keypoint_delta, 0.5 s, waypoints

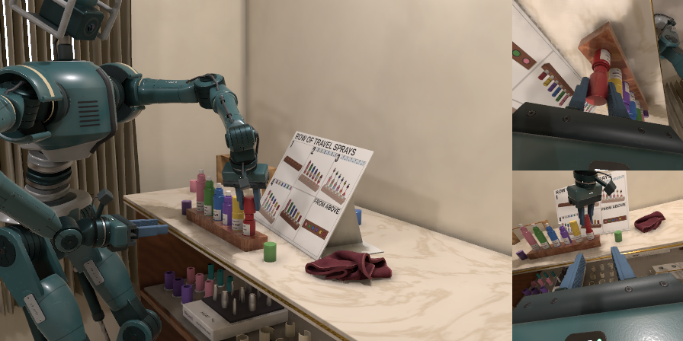R -226 387 1273, 83 8 55, 55 -1 -83, 45. L -16 385 1462, 10 91 41, -97 0 23, 31. Base. Camera 497, 0 20 98, 100 0 0

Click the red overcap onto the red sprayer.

R500500500 L500527499528501493471501507 B500500500
